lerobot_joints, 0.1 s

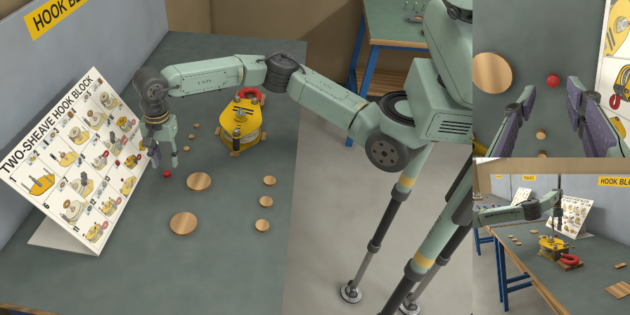R joints 37 99 -84 77 -82 98 -47, 820 25 902, 0 0 -100, 100 -2 0, 41. Torso joints 618. Base. Camera 483 713 1603, 14 -72 -68, -98 -18 0
{"j1.pos": 36.8, "j2.pos": 99.0, "j3.pos": -84.2, "j4.pos": 77.4, "j5.pos": -82.4, "j6.pos": 97.9, "j7.pos": -47.3, "grip.pos": 34, "t1.pos": 617.6, "forward.pos": 0.0, "left.pos": 0.0, "turn_left.pos": 0.0}

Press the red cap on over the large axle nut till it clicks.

{"j1.pos": 36.6, "j2.pos": 98.1, "j3.pos": -84.8, "j4.pos": 77.8, "j5.pos": -83.3, "j6.pos": 96.7, "j7.pos": -48.2, "grip.pos": 34, "t1.pos": 617.6, "forward.pos": 0.1, "left.pos": -0.2, "turn_left.pos": 0.0}
